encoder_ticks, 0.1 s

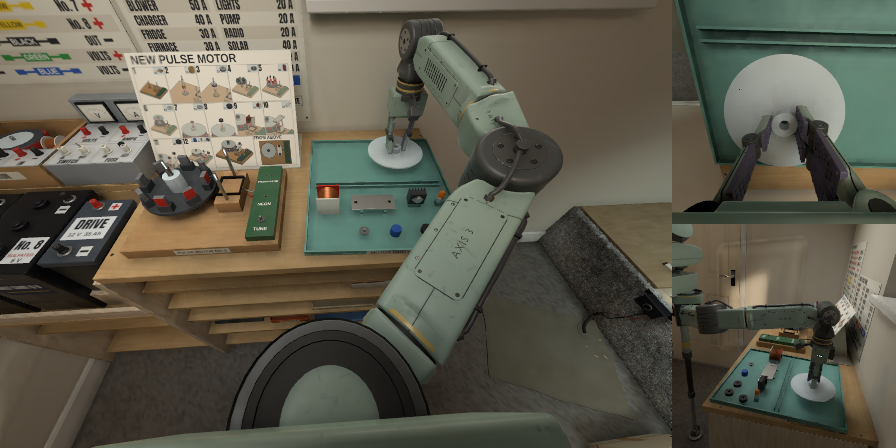R joints 51 105 -88 60 102 -99 12, 829 -215 72, 0 0 -100, 1 100 0, 30. Torso joints 565. Base. Head -3 52. Camera 232 -5 468, 62 -4 -78, -6 -100 0
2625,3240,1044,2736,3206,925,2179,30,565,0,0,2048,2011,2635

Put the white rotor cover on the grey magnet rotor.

2626,3258,1075,2826,3228,908,2276,20,565,0,0,2048,2012,2634
